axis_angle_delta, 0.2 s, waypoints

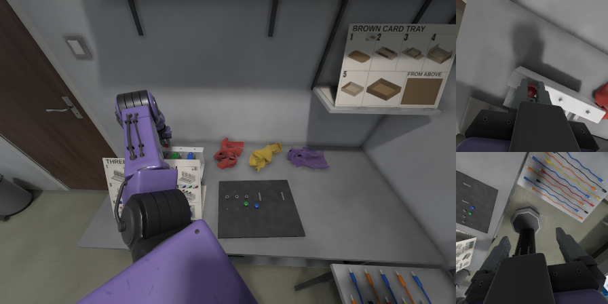R 392 -161 492, 0 0 -100, 0 -100 0, 94. L 230 830 152, 9 22 -97, 91 -41 -1, 21. Base. Head 53 45. Camera 99 65 783, 42 56 -71, 80 -60 0

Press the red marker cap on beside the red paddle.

right position: 0.0 0.0 0.0
left position: 0.0 0.1 -1.0; rotation: -0.24 -0.32 0.91 0.1; gripper: 1.3
base: 0.0 0.0 0.0
